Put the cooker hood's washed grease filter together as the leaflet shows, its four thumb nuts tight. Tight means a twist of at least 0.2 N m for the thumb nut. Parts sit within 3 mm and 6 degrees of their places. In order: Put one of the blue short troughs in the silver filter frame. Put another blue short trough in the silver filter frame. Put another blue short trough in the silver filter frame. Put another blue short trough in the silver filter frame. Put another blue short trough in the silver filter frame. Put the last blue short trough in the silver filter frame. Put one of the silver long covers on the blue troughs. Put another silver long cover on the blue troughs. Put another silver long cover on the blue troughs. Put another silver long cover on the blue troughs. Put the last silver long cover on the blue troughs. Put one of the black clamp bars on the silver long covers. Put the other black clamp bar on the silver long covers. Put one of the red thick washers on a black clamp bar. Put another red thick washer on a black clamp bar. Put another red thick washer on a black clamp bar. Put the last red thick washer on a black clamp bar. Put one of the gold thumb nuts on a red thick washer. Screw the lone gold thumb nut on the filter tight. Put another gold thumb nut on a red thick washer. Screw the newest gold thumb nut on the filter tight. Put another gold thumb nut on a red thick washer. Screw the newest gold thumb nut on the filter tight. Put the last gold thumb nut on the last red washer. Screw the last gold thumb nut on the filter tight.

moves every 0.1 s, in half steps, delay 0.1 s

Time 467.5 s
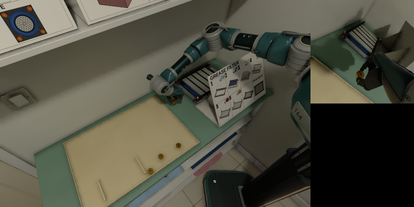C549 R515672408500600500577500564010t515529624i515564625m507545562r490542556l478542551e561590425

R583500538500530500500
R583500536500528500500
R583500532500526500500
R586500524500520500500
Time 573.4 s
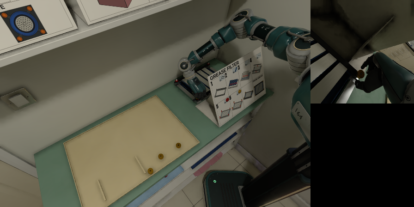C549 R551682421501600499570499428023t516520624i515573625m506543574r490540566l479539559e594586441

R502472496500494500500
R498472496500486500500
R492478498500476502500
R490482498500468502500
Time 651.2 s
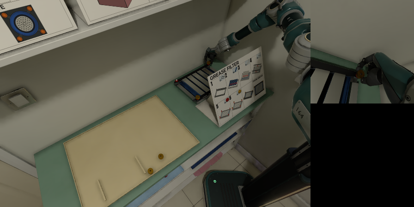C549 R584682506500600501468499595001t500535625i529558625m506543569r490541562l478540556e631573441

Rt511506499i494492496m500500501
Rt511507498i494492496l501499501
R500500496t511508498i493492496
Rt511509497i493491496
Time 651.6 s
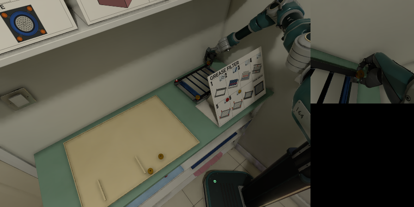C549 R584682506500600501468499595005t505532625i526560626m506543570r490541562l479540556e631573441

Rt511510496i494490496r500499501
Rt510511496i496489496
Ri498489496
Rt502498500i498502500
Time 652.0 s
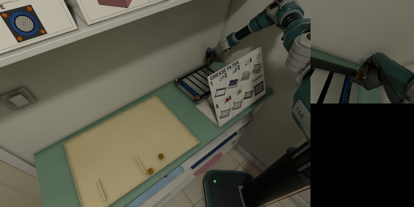C549 R584683506500600501468499595009t513529624i517563626m506543570r490540563l479539557e631573441

Rt500495500i498505500
Rt500495500i500506500
Rt496497500i504503500
Rt490501500i510500500
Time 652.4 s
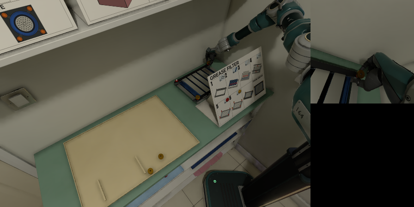C549 R584682506500600501468499595016t514525624i515568626m506543570r490540563l479539557e631573441

Rt485505500i514495500
Rt486508500i512493500
Rt494509500i506492500
Rt503511499i498490498
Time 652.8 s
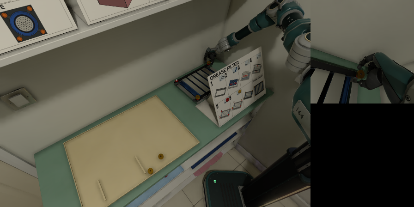C549 R584683506500600501468499595011t500528625i530565626m506543570r490540563l479539557e631573441

Rt509512499i493487497
Rt511508499
Rt510506500
Rt510506499i495493497
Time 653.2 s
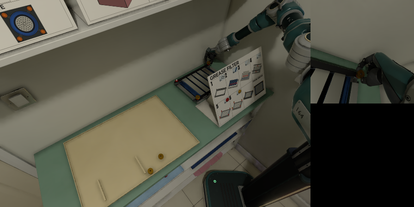C549 R584683506500600501468499595000t501535624i528558625m506543570r490540563l479539557e631573441

Rt510506499i494492497
Rt511507498i493492496
Rt512508497i494492496
Rt512509497i494491496
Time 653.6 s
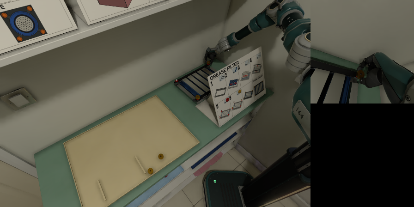C549 R584682506500600501468499595005t504532625i524560626m506543570r490540563l479539557e631573441

Rt512511496i495490496
hold
Rt504499500i496502500
Rt502497500i498504500
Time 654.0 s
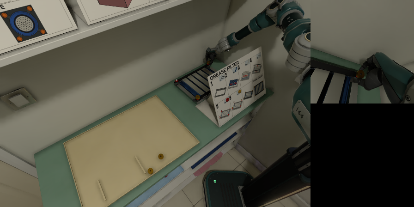C549 R584683506500600501468499595010t513529624i517563625m506543570r490540563l479539557e631573441

Rt501495500i499505500
Rt499496500i502504500
Rt492498500i507501500
Rt487503500i513497500
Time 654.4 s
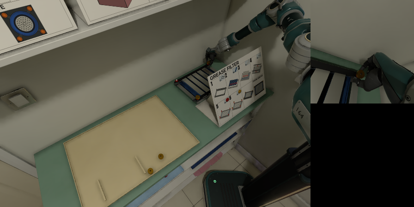C549 R584682506500600501468499595017t514524624i516568626m506543570r490540563l479539557e631573441

Rt485507500i514493500
Rt490509500i509492500
Rt499510500i501491499
Rt508512499i495488497
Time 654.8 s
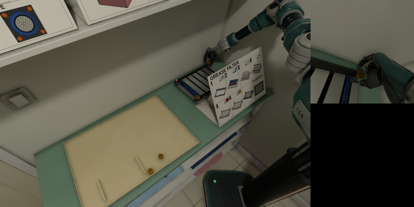C549 R584683506500600501468499595009t498529625i531563626m506543570r490540563l479539557e631573441

Rt511513498i493487496
Rt510507499i494492497
Rt510506499
Rt511506499i495492497
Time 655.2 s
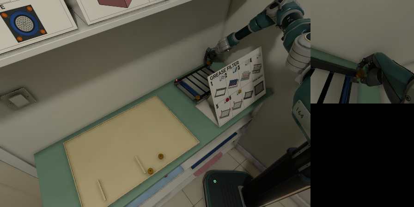C549 R584683506500600501468499595001t501535624i528558625m506543570r490540563l479539557e631573441

Rt511507498i494492497
Rt512508498i494492497
Rt512509497i493492496
Rt512510497i494491496
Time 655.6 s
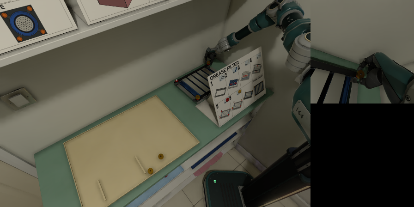C549 R584683506500600501468499595006t505531624i524561626m506543570r490540563l479539557e631573441

Rt511511496i495490496
Rt510512497
Rt504498500i498502500
Rt502495500i499505500
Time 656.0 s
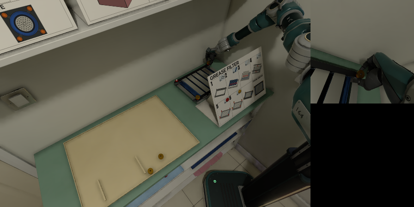C549 R584683506500600501468499595010t513528624i516564625m506543570r490540563l479539557e631573441

Rt500495500i500505500
Rt495497500i505503500
Rt488502500i511499500
Rt484506500i514494500
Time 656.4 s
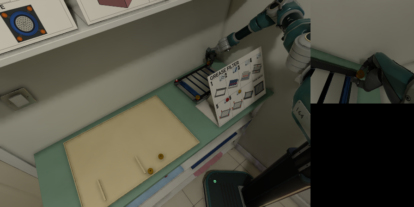C549 R584682506500600501468499595018t514523625i517569625m506543570r490540563l479539557e631573441

Rt487508500i512493500
Rt496509499i504491499
Rt505512499i497489498
Rt510513499i493487497
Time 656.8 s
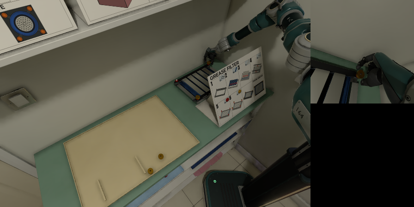C549 R584683506500600501468499595007t498531625i532562625m506543570r490540563l479539557e631573441

Rt511507500i494491498
hold
Rt510507499i494492497
Rt511507498i494492496
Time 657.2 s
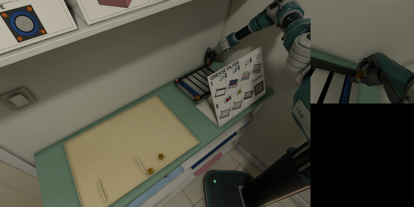C549 R584682506500600501468499595002t502534625i528558626m506543570r490540563l479539557e631573441

Rt512507498i493492496
Rt513508497i494491496
Rt513510497i494491496
Rt512511496i495490496
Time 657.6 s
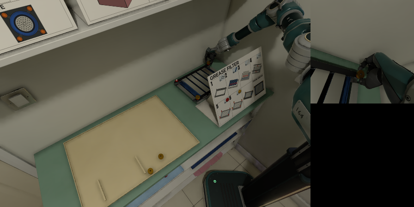C549 R584683506500600501468499595007t506530625i522562626m506543570r490540563l479539557e631573441

hold
Rt505499500i497501500
Rt502496500i498503500
Rt501495500i499505500
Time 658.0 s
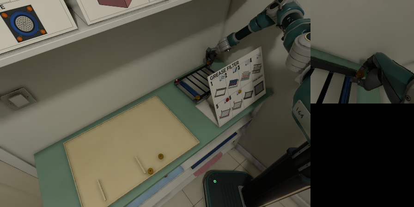C549 R584683506500600501468499595011t514528624i516565625m506543570r490540563l479539557e631573441

Rt498497500i503503500
Rt491500500i509500500
Rt486505500i514496500
Rt485508500i513493500
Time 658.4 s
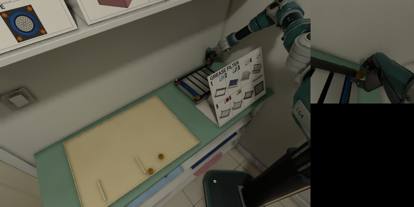C549 R584682506500600501468499595017t511524624i519569626m506543570r490540563l479539557e631573441

Rt492508500i507492500
Rt501510500i499490499
Rt509512499i494488497
Rt510512498i493488496
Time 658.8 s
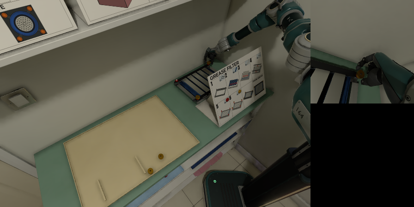C549 R584682506500600501468499595004t498533625i530560626m506543570r490540563l479539557e631573441

Rt511507499i495492497
Ri495492497
Rt511506499i494492497
Rt511507498i494492496
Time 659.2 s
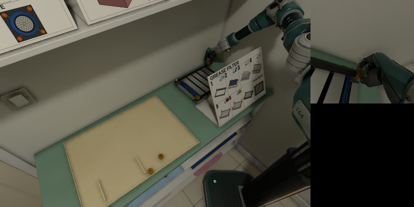C549 R584683506500600501468499595002t502534624i528559626m506543570r490540563l479539557e631573441

Rt512508497i494491496
Rt511509497i494491496
Rt511510497i494490497
Rt510511497
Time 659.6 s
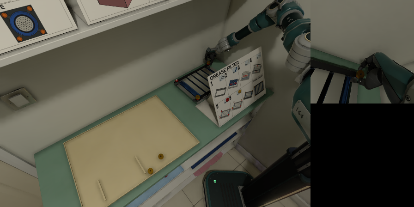C549 R584683506500600501468499595008t508530624i522562626m506543570r490540563l479539557e631573441

hold
Rt502497500i498503500
Rt501494500i498505500
Rt500494500i500505500
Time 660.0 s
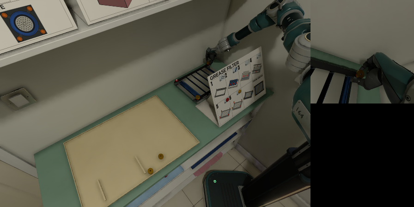C549 R584683506500600501468499595010t514529625i516564626m506543570r490540563l479539557e631573441

Rt494497500i506502500
Rt488502500i512498500
Rt485507500i514494500
Rt489509499i510492499
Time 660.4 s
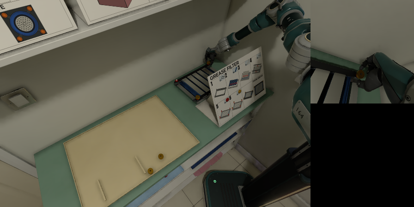C549 R584682506500600501468499595017t508524625i522568626m506543570r490540563l479539557e631573441

Rt498510500i503491499
R500500496t506511499i496489497
Rt510512499i493488497
Rt510507500i494492498
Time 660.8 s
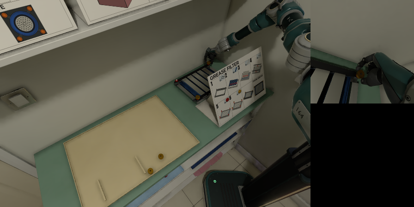C549 R584683506500600501468499595001t500534625i530558625m506543570r490540563l479539557e631573441

Rt510506500
Rt511506499i495493497
Rt512507498i495493496
Rt512507497i493492496
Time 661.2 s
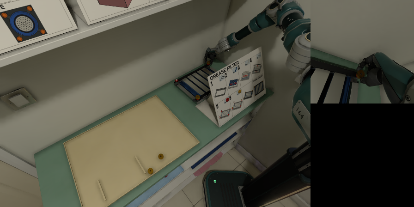C549 R584683506500600501468499595002t502534625i527559626m506543570r490540563l479539557e630573441

Rt512508497i493492496
Rt513509497i494491496
Rt513510497i496490497
Ri497490497
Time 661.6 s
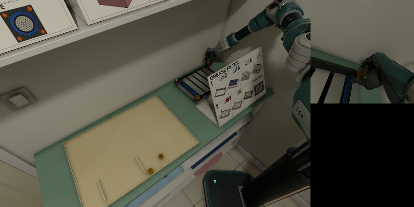C549 R583683506500600501467499595007t506530624i520562625m506543570r490540563l479539557e630573441

Rt507498500i497503500
Rt505495500i497505500
Rt504495500i499506500
Rt497497500i503503500
